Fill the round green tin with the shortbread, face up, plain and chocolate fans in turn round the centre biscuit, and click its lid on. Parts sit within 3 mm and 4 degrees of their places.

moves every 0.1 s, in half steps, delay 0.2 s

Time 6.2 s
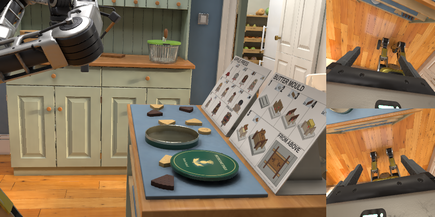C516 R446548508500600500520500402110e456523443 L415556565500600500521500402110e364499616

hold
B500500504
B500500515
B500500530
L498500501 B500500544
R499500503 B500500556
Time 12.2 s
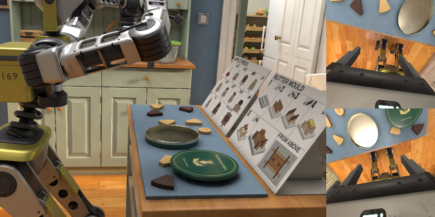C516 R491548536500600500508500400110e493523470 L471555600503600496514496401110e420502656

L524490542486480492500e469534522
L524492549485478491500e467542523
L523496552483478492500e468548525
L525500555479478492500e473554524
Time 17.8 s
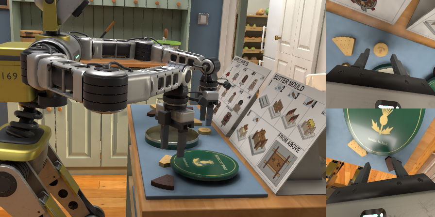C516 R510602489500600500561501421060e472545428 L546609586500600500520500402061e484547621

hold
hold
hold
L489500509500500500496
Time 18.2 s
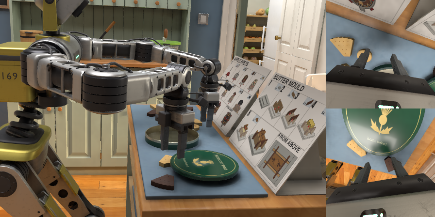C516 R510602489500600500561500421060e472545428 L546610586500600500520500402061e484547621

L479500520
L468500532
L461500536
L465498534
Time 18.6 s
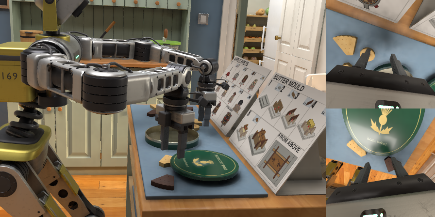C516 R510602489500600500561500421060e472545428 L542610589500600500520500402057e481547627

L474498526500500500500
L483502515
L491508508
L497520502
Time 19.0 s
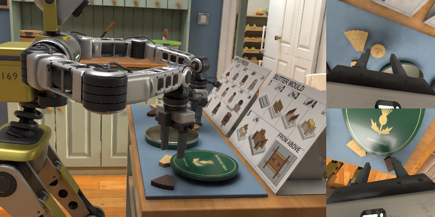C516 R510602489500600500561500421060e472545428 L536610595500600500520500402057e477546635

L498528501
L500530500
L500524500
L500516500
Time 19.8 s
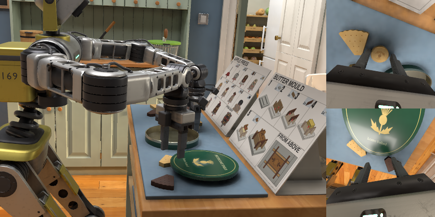C516 R510602489500600500561500421060e472545428 L535617595500600500520500402057e477550635

hold
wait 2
L500498500
L500488500
L499472498500498500500
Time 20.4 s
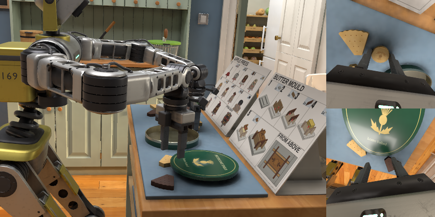C516 R510602489500600500561500421060e472545428 L535617595500600500520500402049e477550635

L498460497500490500500
L495456492500478500500
L492462486500462500500e501476502
L488472481500450500500e498480501
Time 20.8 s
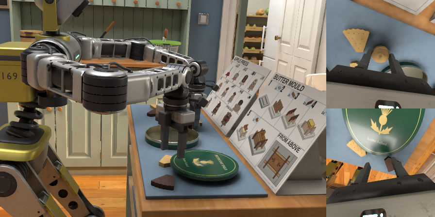C516 R510602489500600500561500421060e472545428 L535612595500600500523500403049e477547635

L486482478500440500500e500488500
Re500496500 L482490476500432500500e501492497
L481494474500430500500
L483498473498430501500
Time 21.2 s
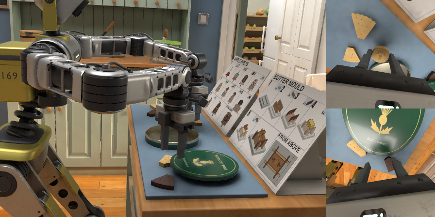C516 R511602489500600500561500421060e472544428 L533605591500600500560500420049e477543635

L483500473498430501500
L484502475500428500500
L484502475500428500500
L483500473500430500500
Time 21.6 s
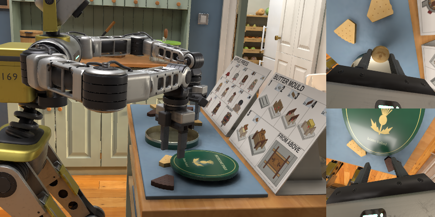C516 R511602489500600500561500421060e472544428 L529605585500600500589500454049e477543635

L481498474500430500500
L481498474500430500500
L484498475498428501500
L483500473498428501500
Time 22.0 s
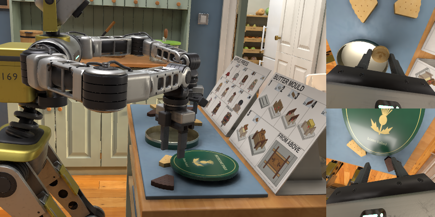C516 R511602489500600500561500421060e472544428 L526605580500600500600500504049e478543634

L483500473501430502500e505490490
Re502506499 L483500473501430502500
L483500473500428500500
L481502474500428500500
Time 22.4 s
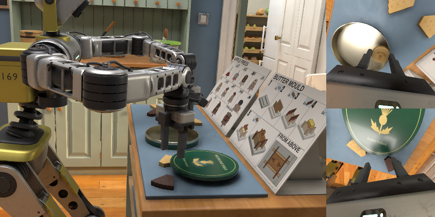C516 R511602489500600500561500421060e472545428 L522605573500600500581500559049e479541631

L482498476500430500500
L484500475500430500500
L483502473500430500500
L481506474500430500500
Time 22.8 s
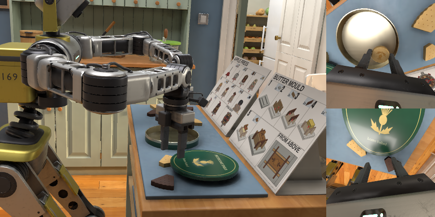C516 R510602489500600500561500421060e472545428 L518605568500600500541500591049e480541629

L485510479500438500500
L488512481500448500500
L490512485498462501500
L494512490498474501500
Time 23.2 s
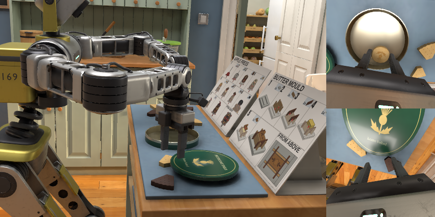C516 R510602489500600500561500421060e472545428 L515606563500600500499500600049e481542627

L497508495500484500500
L499504498
L500502500500498500500
hold
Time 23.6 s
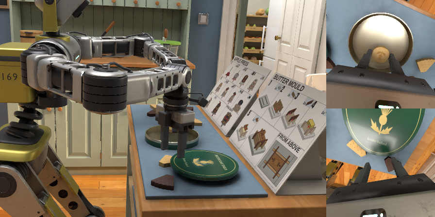C516 R511602489500600500561500421060e472545428 L514608561500600499477501597049e482543625

hold
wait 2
L497502499500498500500
L494506499
L497516499
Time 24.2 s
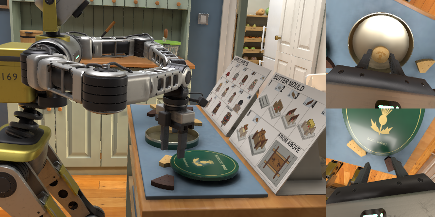C516 R510602489500600500561500421060e472545428 L514609561500600499477501597049e482543626

L500524500
L500528500
L499526498
L500518500
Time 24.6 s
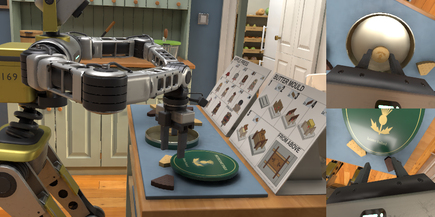C516 R511602489500600500561500421060e472545428 L513612561500600499476501597049e482545625

L500510500e503500493
L500504500e502492496
Le502496496
hold
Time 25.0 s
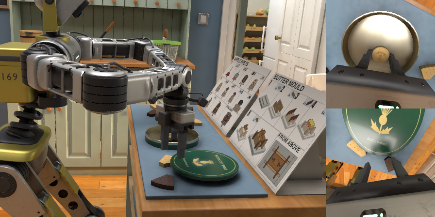C516 R511602489500600500561500421060e472545428 L513616561500600499476501597049e482546625

hold
L500500500501500502514
L500500500501500502511
L500498500
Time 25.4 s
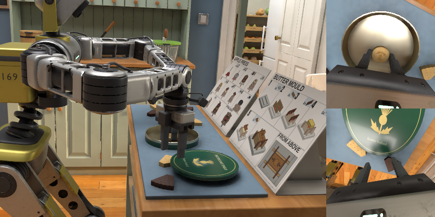C516 R510602489500600500561500421060e472545428 L513616561500600499476501597054e482546625

L500486500
L502472503
L508464516499498498500
L515464535500496500500
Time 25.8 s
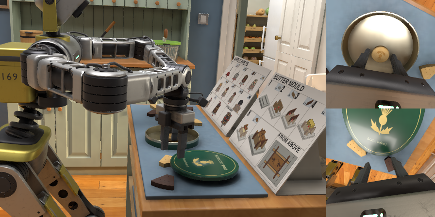C516 R511602489500600500561500421060e472545428 L513614561499600500476500597060e482544625

L527470558500494500500
L538478580500492500500
L545486599500490500500
L549494609500488500500
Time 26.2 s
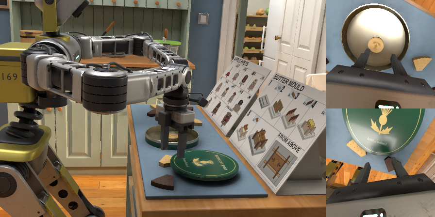C516 R510602489500600500561500421060e472545428 L516608568500600499474500596060e480542630

L550500610500488500500
L550504610502490499500
L545508599502490499500
L536512584500492500500
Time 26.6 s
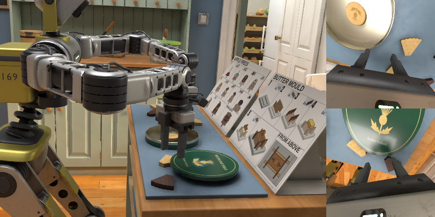C516 R510602489500600500561500421060e472545428 L528606593500600499465501594060e473542641

L525512560500494500500
L518512540
L511510521502498499500
L506508510
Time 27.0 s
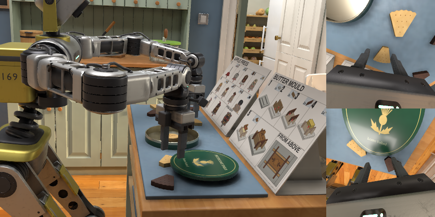C516 R510602489500600500561500421060e472545428 L535608609499600499460501592060e471544643

L502502503
L501500502
hold
hold
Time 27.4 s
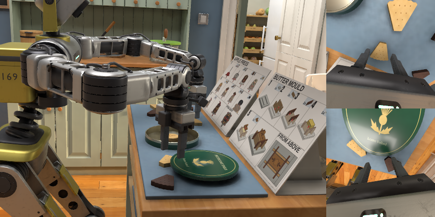C516 R510602489500600500561500421060e472545428 L536609611500600500460500592060e471545643

hold
L498514501
L497528502
L497534502
L498528501
L500520500
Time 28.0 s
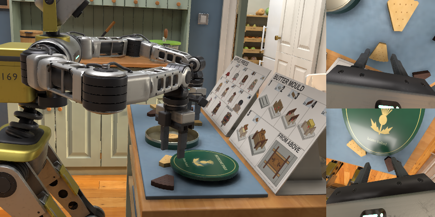C516 R511602489500600500561500421060e472545428 L535613612500600500460500592060e471547643

L500512500
L500506500
hold
hold
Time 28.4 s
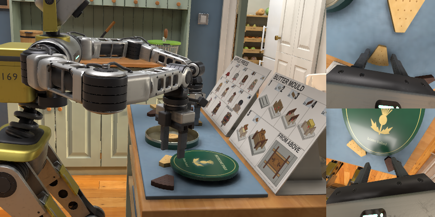C516 R510602489500600500561500421060e472545428 L535617612500600500460500592060e471548642

L500500500500500500485
hold
hold
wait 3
L500498500
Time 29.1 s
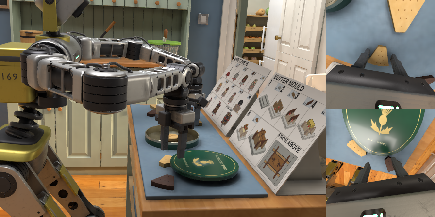C516 R510602489500600500561500421060e472545428 L535617612500600500460500592049e471548642

L500486500
L501472497500502500500e501478502
L497460488500510500500e503478501
L493456474500522500500e502480499
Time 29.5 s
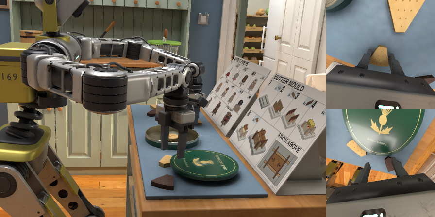C516 R511602489500600500561500421060e472545428 L535615612500600500460500592049e471546643

Re502500499 L487462456500536500500e504484495
L482470441500550500500e510482486
L476482428501560502500e513488483
L473488420500566500500
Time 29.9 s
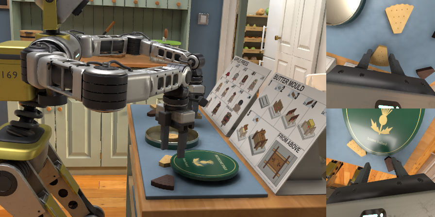C516 R510602489500600500561500421060e472545428 L534608606500600500474500597049e472543642

L474494417500570500500
L476500416498570501500
L476498416498570501500
L474500417500570500500
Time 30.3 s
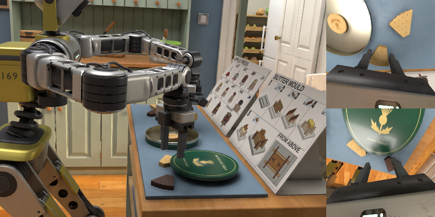C516 R510602489500600500561500421060e472545428 L528605588500600500528500596049e476541636

L474500417500570500500
L474500417500570500500
L473502415498568501500
L474506417498568501500
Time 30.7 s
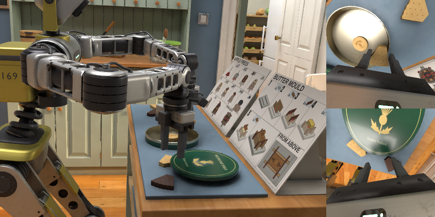C516 R510602489500600500561500421060e472545428 L523605570499600500572500570049e481542627

L478510427500560500500
L481512439499550498500
L485514457499538498500
L489512471500526500500
